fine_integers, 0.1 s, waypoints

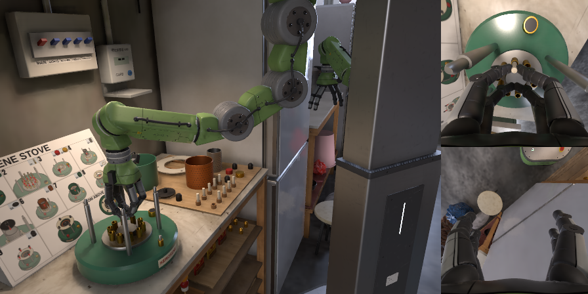R 466 -295 226, 0 0 -100, 0 100 0, 126, tips 18 -74 147, 18 74 147, -18 74 147, -18 -74 147. L 137 662 108, 0 0 -100, -63 -77 0, 3, tips 18 9 146, 18 -10 146, -18 -5 145, -18 5 145. Base. Camera -660 726 542, 87 -37 -33, -41 -91 -4
46558,-29466,22622,1,-31395,19,12610,1842,-7384,14667,1842,7365,14673,-1842,7365,14673,-1842,-7365,14673,13678,66195,10811,29549,-10572,41,298,1845,889,14613,1842,-1009,14628,-1842,-483,14505,-1842,485,14505,0,0,0

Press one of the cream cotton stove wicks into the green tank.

46552,-29512,22605,1,-31406,3,12610,1842,-7381,14669,1842,7362,14675,-1842,7362,14675,-1842,-7362,14675,13678,66195,10011,29558,-10572,41,0,1842,-1539,13229,1842,2492,12443,-1842,2536,12471,-1842,-2535,12471,2,13,-4
